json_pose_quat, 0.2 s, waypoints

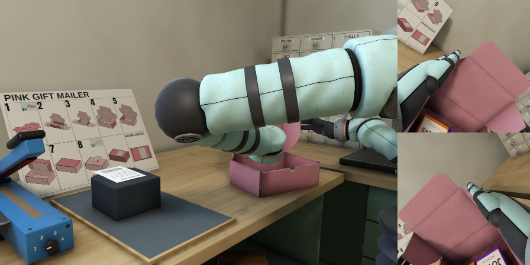R 541 -23 968, 46 89 -5, 88 -47 -9, 24, tips 46 87 62, 22 120 82, 4 129 85. L 546 109 967, 45 -89 -4, -89 -45 9, 26, tips 46 -87 62, 23 -122 80, 3 -129 85. Base. Camera -162 688 1118, 86 -48 -17, -49 -87 1
{"right": {"position": [0.541, -0.023, 0.968], "rotation": [0.383, -0.636, -0.347, -0.572], "gripper": 0.024, "thumb": [0.046, 0.087, 0.062], "index": [0.022, 0.120, 0.082], "middle": [0.004, 0.129, 0.085]}, "left": {"position": [0.546, 0.109, 0.967], "rotation": [0.389, 0.633, -0.349, 0.571], "gripper": 0.026, "thumb": [0.046, -0.087, 0.062], "index": [0.023, -0.122, 0.080], "middle": [0.003, -0.129, 0.085]}, "base": [0.000, 0.000, 0.000]}

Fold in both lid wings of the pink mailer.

{"right": {"position": [0.542, -0.016, 0.969], "rotation": [0.373, -0.643, -0.336, -0.579], "index": [0.022, 0.119, 0.083], "middle": [0.003, 0.129, 0.085]}, "left": {"position": [0.545, 0.100, 0.968], "rotation": [0.376, 0.641, -0.336, 0.579], "gripper": 0.025, "thumb": [0.047, -0.087, 0.063], "index": [0.022, -0.121, 0.081], "middle": [0.004, -0.129, 0.086]}}
